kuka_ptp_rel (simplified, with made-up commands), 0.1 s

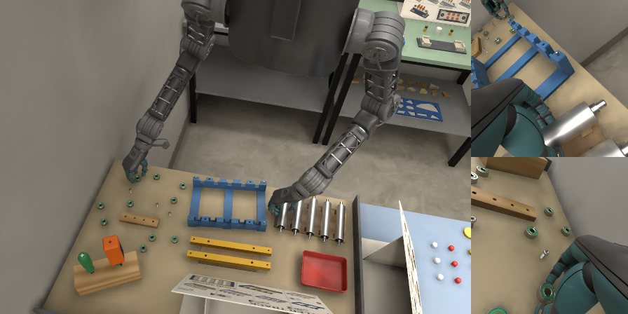R joints -37 13 13 95 5 -27 23, 261 -435 16, -1 1 -100, 91 -42 -1, 18, tips 15 24 125, 16 71 125, 6 44 74, -10 40 66. L joints -25 19 -24 102 31 -59 -68, 214 134 27, -1 21 -98, -8 97 21, 32, tips 15 -24 125, 21 -71 126, 4 -70 126, -12 -71 122. Torso joints 661. Base. Camera 981 113 1211, -61 -15 -78, -30 95 6

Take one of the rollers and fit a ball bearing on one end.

R: GRIP(12.7)
R: SET_thumb({thumb_x 0.1, thumb_y 2.5, thumb_z 0.0})
R: SET_index({index_x 0.1, index_y -2.5, index_z 0.1})
L: GRIP(14.0)
L: SET_thumb({thumb_x 0.0, thumb_y -2.0, thumb_z 0.0})
L: SET_index({index_x 0.0, index_y 4.1, index_z 0.6})
L: SET_middle({middle_x 0.0, middle_y 3.7, middle_z 0.1})
L: SET_ring({ring_x 0.0, ring_y 2.7, ring_z 0.0})
